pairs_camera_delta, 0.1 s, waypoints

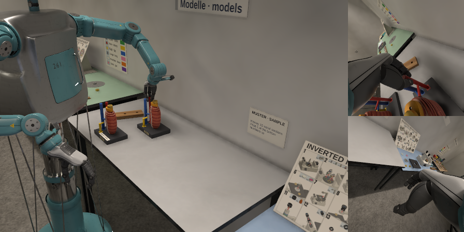R -303 206 943, 1 91 41, 97 9 -23, 65, tips 15 7 125, 21 87 126, 4 87 125. L -131 -91 1641, -3 91 41, 54 36 -76, 6, tips 15 -36 124, 21 -57 125, 5 -57 126. Base. Camera 750, 0 -91 -41

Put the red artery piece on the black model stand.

R: position x=+0 y=+1 z=+0 rotation rx=-0.1 ry=+0.3 rz=-0.4 grip=-1 thumb thumb_x=+0 thumb_y=+1 thumb_z=+0 index index_x=+0 index_y=-1 index_z=+0 middle middle_x=+0 middle_y=+0 middle_z=+0 | L: position x=+0 y=+3 z=+2 rotation rx=+0.0 ry=+0.1 rz=+0.0 grip=-6 thumb thumb_x=+0 thumb_y=-7 thumb_z=-2 index index_x=+0 index_y=+5 index_z=-2 middle middle_x=+0 middle_y=+5 middle_z=-2 | base forward=+0 left=+0 turn_left=+0.0
